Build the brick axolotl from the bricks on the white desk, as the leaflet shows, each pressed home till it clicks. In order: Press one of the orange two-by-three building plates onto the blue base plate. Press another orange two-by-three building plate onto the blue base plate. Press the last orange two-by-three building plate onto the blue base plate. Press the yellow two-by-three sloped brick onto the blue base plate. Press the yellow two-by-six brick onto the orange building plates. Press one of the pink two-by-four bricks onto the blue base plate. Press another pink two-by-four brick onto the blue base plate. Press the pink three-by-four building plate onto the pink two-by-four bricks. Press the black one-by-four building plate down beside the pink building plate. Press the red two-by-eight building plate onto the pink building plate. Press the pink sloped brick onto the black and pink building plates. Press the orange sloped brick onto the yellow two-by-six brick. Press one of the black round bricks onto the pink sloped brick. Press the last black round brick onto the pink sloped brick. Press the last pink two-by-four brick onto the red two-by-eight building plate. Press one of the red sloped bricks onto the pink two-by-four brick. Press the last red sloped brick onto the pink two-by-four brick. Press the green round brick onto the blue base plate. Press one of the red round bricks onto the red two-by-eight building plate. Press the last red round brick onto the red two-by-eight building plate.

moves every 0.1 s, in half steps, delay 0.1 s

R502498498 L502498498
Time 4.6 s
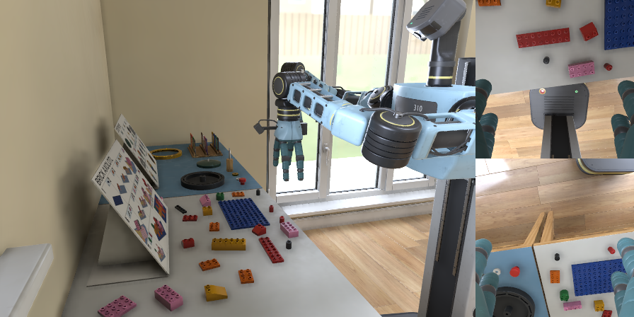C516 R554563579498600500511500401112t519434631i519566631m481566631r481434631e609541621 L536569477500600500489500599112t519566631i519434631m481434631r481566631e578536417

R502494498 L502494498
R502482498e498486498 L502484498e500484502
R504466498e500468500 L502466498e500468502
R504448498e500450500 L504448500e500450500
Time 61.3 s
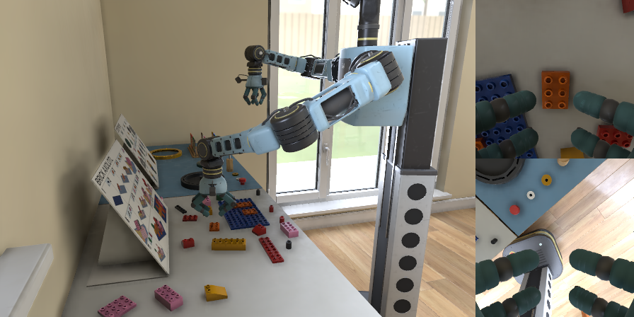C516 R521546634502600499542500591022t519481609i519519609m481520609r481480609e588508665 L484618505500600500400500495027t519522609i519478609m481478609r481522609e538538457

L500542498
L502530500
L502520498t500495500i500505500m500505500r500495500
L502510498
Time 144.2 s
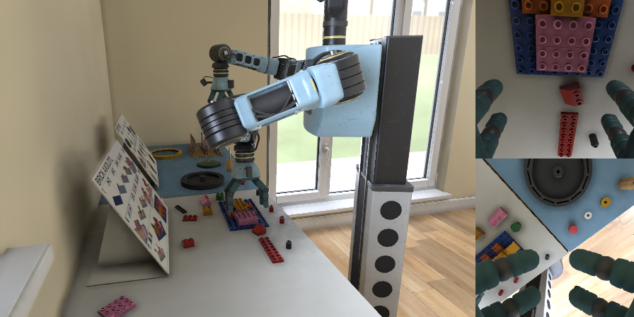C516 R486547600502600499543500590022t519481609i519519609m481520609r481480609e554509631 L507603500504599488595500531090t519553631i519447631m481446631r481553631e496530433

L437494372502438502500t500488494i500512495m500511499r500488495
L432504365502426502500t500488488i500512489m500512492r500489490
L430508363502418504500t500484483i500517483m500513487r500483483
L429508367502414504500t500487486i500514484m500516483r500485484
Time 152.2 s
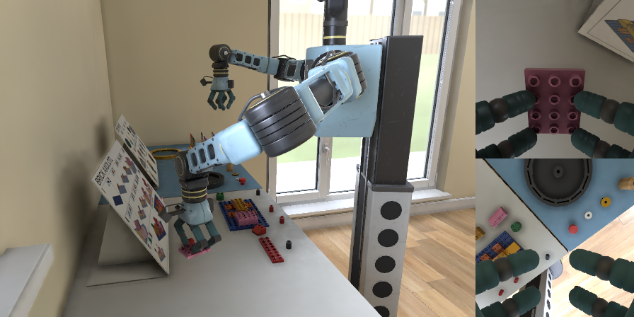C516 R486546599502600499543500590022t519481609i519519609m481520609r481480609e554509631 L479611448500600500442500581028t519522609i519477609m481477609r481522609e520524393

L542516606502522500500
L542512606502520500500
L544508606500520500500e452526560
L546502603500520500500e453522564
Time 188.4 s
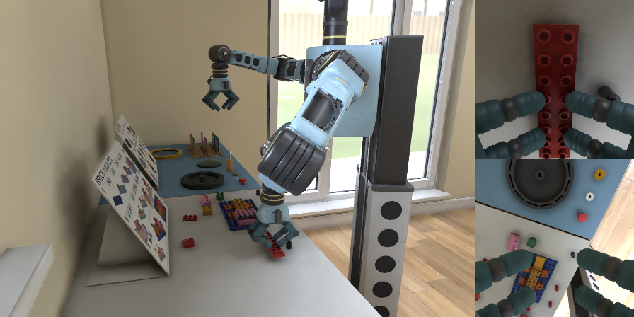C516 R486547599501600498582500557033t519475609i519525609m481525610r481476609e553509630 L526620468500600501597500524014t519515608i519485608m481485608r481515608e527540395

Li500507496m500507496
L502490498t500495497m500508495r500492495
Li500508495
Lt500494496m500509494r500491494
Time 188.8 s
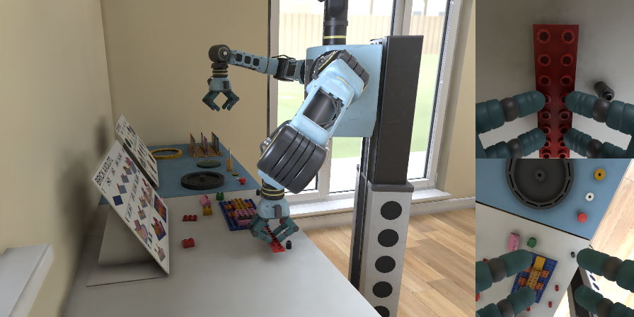C516 R486547599501600498582500557033t519475609i519525609m481525610r481476609e553509630 L526618468500600501597500524014t519515608i519485608m481485608r481515609e527539395

Li500509494r500490494
hold
hold
hold
L500500498
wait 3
L498492504500498500500
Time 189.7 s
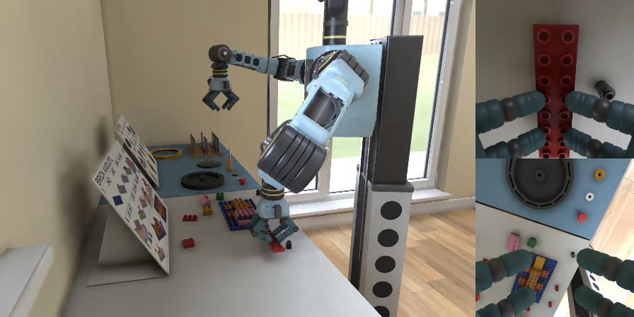C516 R486547599501600498582500557033t519475609i519525609m481525610r481476609e553509630 L525618468500600501597500524014t519515608i519485608m481485608r481515609e527539395

L497484512500494500500
L493478529500484500500
L489478544500472500500
L484480556500460500500
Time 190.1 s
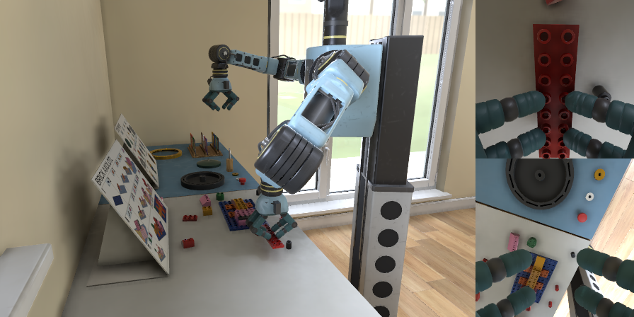C516 R486547599501600498582500557033t519475609i519525609m481525610r481476609e553509630 L524615471500600500595500531014t519515608i519485608m481485608r481515609e525541397

L483484562500450500500
L481486567500442500500
L481488567500436500500
L483488566500432502500
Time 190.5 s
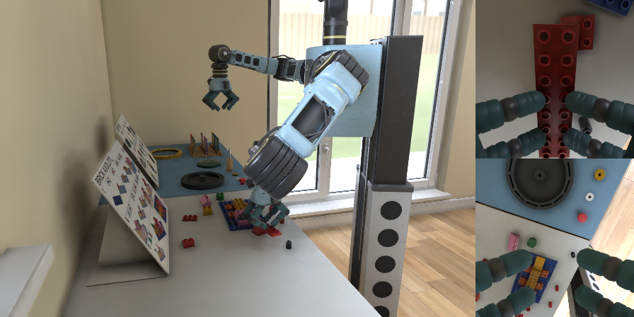C516 R486547599501600498582500557033t519475609i519525609m481525610r481476609e553509630 L521613482501600500581499559014t519515608i519485608m481485608r481515609e520547406

L483486562500432502500
L483486562500432502500
R502500498 L485486560502432500500
L485486560502432500500
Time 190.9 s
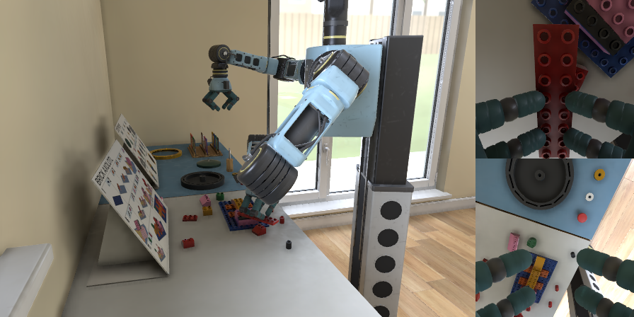C516 R486547599501600498582500557033t519475609i519525609m481525610r481476609e553509630 L517611492500600500552500586014t519515608i519485608m481485608r481515609e518554416

L484488558502432500500
L483488560500432502500
L481488565500432502500e492522567
L481486567500436502500e482510570
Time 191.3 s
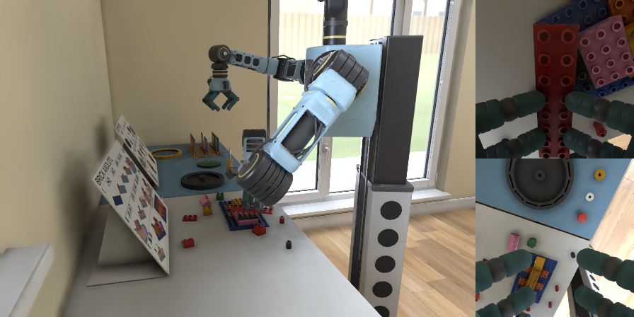C516 R486547599501600498582500557033t519475609i519524609m481525610r481476609e553509630 L514609502500600500515500599014t519515608i519485608m481485608r481515609e517558427

L482488569500440502500e478502569
L481494565500448502500e483502566
L485504560502458500500e487498560
L489514544502474500500e489496544
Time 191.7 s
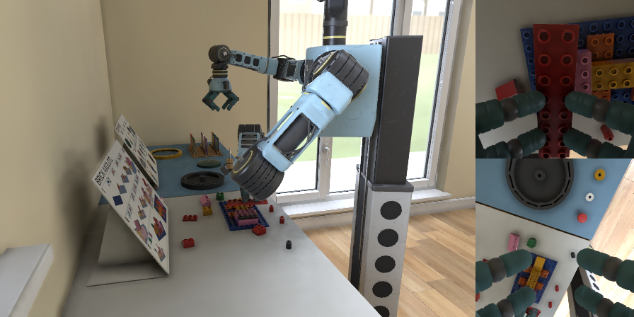C516 R486547599501600498582500557033t519475609i519525609m481525610r481476609e553509630 L511608514500600500483500599014t519515608i519485608m481485608r481515609e514559438

L495522527e489492525
L497530510
L500536502
L500532500
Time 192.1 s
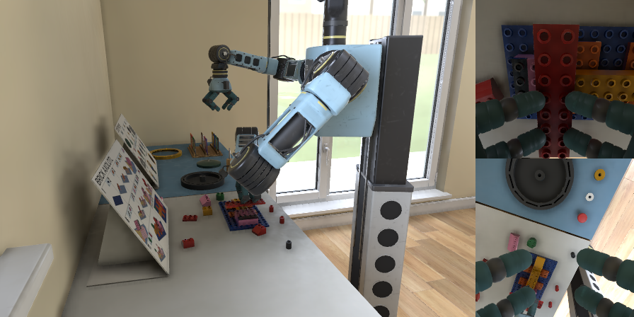C516 R486547599501600498582500557033t519475609i519525609m481525610r481476609e553509630 L510612517500600500477500597014t519515608i519485608m481485608r481515609e513558441

L502524500t500493495m500510494r500490493
L502514500
hold
L502502498
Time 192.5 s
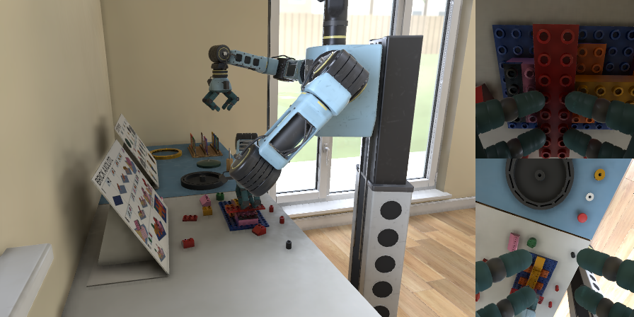C516 R486547599501600498582500557033t519475609i519525609m481525610r481476609e553509630 L510616517500600500478500597014t519515608i519485608m481485609r481515609e514559441

hold
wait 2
L502500500498500500500
L502500502496500498500
L502502504
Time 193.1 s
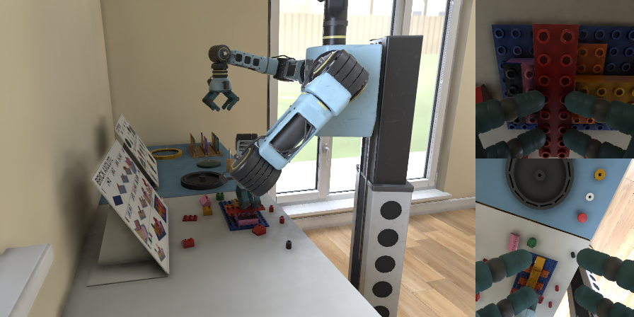C516 R486547599501600498582500557033t519475609i519525609m481525610r481476609e553509630 L510616517500600500478500597014t519515608i519485609m481485609r481515609e514559442

L500504502
L500506502
L498504500
L498502498
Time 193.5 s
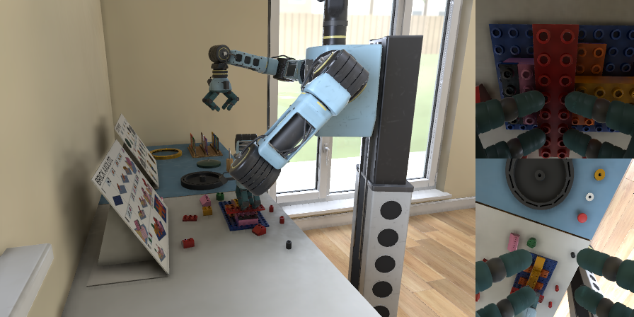C516 R486547599501600498582500557033t519475609i519525609m481525610r481476609e553509630 L510617518501600498478502597014t519515608i519485609m481485609r481515608e514559443

L498502496
hold
L503502494
L504500496
